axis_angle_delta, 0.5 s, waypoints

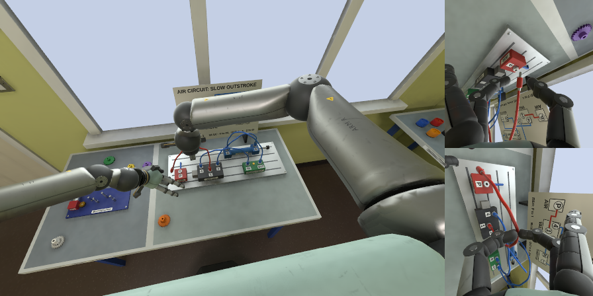R 612 34 263, 57 4 -82, 82 6 57, 0, tips 0 -11 130, 23 87 141, 0 7 132, -23 82 143. L 567 170 137, 48 -31 -82, 75 63 20, 29, tips 0 24 145, 23 -102 129, 0 -23 147, -23 -102 130. Base. Camera 130 -11 839, 61 -11 -79, -18 -98 0

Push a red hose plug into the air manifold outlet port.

right position: 0.0 0.0 0.0; gripper: 0.0; thumb: 0.0 0.4 -0.3; index: 0.0 0.4 -0.3; middle: 0.0 -0.7 -0.5; ring: 0.0 0.0 0.0
left position: 3.4 -2.7 -1.1; rotation: 0.97 -0.13 0.18 2.5; thumb: 0.0 0.0 0.0; middle: 0.0 0.0 0.0; ring: 0.0 -0.1 -0.1
base: 0.0 0.0 0.0
